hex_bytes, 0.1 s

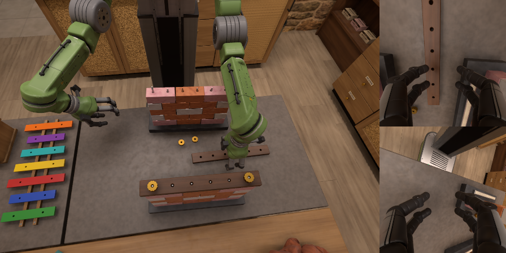R -299 676 416, 43 85 30, 80 -51 33, 49, tips 19 -33 146, 18 32 147, -18 32 146, -18 -33 146. L 169 713 263, 1 100 0, 13 0 -99, 54, tips 18 35 147, 18 -35 146, -18 -35 147, -18 35 147. Base. Camera 782, 2 88 48, 100 -2 0

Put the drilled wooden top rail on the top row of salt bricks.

8068218048087FF8009C08008008008008008008008008008008008008197F37FD7FC7F880092C80080080080080080080080080080080080077F8FF7FD
